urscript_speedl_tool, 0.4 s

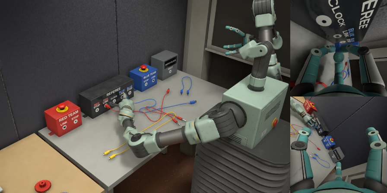R 449 641 1594, -99 7 15, 11 -36 92, 142, tips 0 -82 147, 71 41 147, -71 41 147. L -101 982 1550, -4 17 99, -24 -96 15, 15, tips 0 12 140, 9 -11 146, 18 11 96. Base. Camera 1027, 0 53 85, 100 -1 0

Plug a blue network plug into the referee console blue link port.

speedl(in_tool([0.000, 0.000, 0.000, 0.00, 0.00, 0.00]), a=5) # right
rq_move(0) # right
set_thumb([0.000, 0.000, 0.000]) # right
set_index([0.000, 0.000, 0.000]) # right
set_middle([0.000, 0.000, 0.000]) # right
speedl(in_tool([0.006, 0.001, 0.005, 0.00, 0.00, 0.00]), a=5) # left
rq_move(254) # left
set_thumb([0.000, 0.000, 0.000]) # left
set_index([0.000, 0.000, 0.000]) # left
set_middle([0.000, 0.000, 0.000]) # left
set_base([0.000, 0.000, 0.000])
